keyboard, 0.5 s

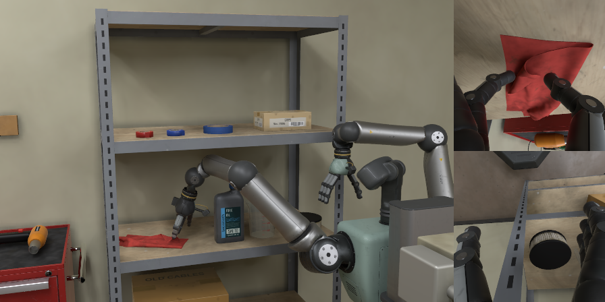R 419 434 1686, 0 100 0, -96 0 -27, 126, tips 0 -75 145, 23 74 147, 0 74 147, -23 74 147. L -202 584 1743, -33 94 6, -16 1 -99, 37, tips 0 28 145, 23 -100 131, 0 -26 147, -23 -101 131. Camera 623, 0 15 99, 100 1 0

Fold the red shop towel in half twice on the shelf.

L> d2 f24 w2 k4 q4 l6
